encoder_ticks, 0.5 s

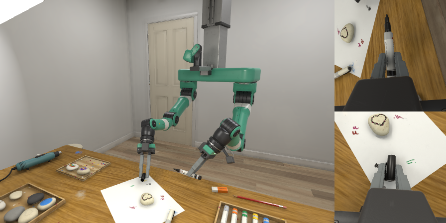R joints -12 60 44 -161 65 152, 632 14 31, 53 42 -73, 62 -78 0, 17. L joints 13 46 86 -146 108 96, 526 190 61, 40 -45 -80, -91 -12 -39, 15. Torso joints 143. Base. Camera 1082 560 468, -73 -65 -22, -67 75 -1
1906,2728,2551,218,2791,3775,17,2197,2574,3021,386,3279,3140,15,143,0,0,2048

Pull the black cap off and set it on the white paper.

1905,2740,2503,214,2755,3776,0,2197,2574,3021,386,3279,3140,0,143,0,0,2048
